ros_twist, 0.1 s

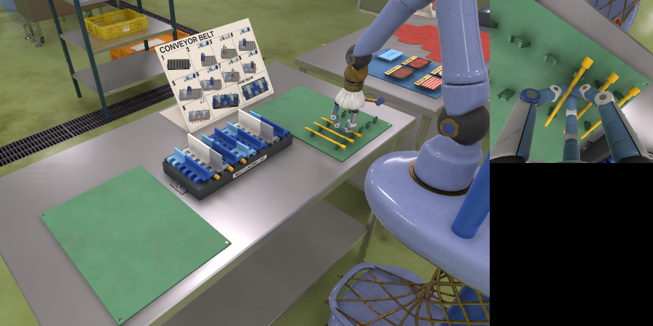R 400 -64 29, 0 -1 -100, 0 100 -1, 9, tips 0 -16 147, 8 5 147, -10 6 147. Base. Camera -133 914 725, 56 -54 -62, -69 -72 0

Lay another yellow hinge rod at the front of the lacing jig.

twist: {linear: {x: 0.000, y: 0.000, z: 0.000}, angular: {x: 0.00, y: 0.00, z: 0.00}}
gripper: {position: 0.006}
thumb: {thumb_x: 0.000, thumb_y: 0.000, thumb_z: 0.000}
index: {index_x: 0.000, index_y: 0.000, index_z: 0.000}
middle: {middle_x: 0.018, middle_y: -0.019, middle_z: -0.006}
cmd_vel: {linear: {x: 0.000, y: 0.000}, angular: {z: 0.00}}
